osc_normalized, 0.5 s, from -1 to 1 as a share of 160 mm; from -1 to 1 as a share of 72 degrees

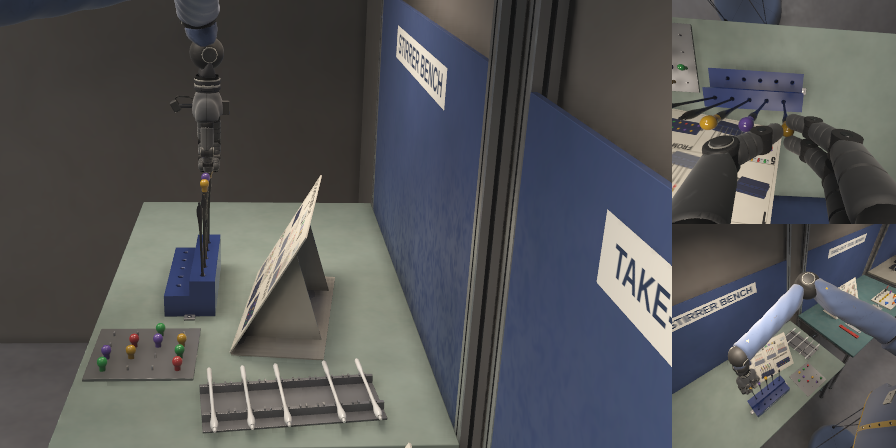R 741 128 283, 0 0 -100, 29 96 0, 1, tips 0 -12 176, 15 12 177, -15 10 177. Base. Camera 268 -1819 866, 36 87 -34, 93 -37 3

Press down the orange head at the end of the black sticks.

[-0.027, -0.010, -0.002, 0.000, 0.000, 0.000, 1.00, 0.000, -0.037, 0.011, 0.000, 0.034, 0.005, 0.000, 0.034, 0.010, 0.000, 0.000, 0.000]
